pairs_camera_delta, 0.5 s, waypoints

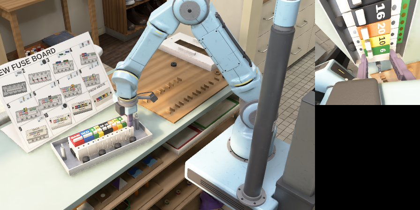R -100 61 1401, 0 81 59, -54 -49 68, 43. Base. Camera 948, -1 -81 -59

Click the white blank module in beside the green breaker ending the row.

position x=+0 y=-1 z=-2 grip=+11 | base forward=+0 left=+0 turn_left=+0.0
